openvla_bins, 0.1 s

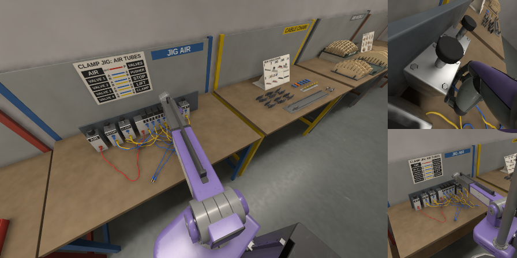R -140 -94 1110, -21 70 68, 87 -19 46, 0, tips 19 37 104, 20 58 105, 7 33 70, -8 29 64, -17 31 57. Base. Camera 838, 0 -68 -73

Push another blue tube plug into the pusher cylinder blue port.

128 128 128 128 128 128 0 128 127 129 128 129 129 128 128 128 128 128 128 128 128 128 128 128 128
